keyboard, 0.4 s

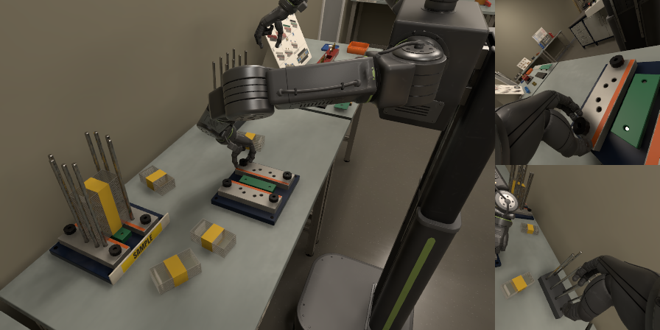R 74 356 1121, 0 100 0, -100 0 2, 38, tips 13 14 104, 20 65 106, 5 65 105, -8 34 55, -18 32 50. L -10 637 847, 0 100 0, -77 0 -64, 38, tips 12 -14 104, 20 -65 105, 5 -65 105, -9 -34 55, -18 -33 50. Base. Camera 691, 0 61 79, 100 -1 0

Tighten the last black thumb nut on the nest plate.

R> x1 L> d1 q24 x1
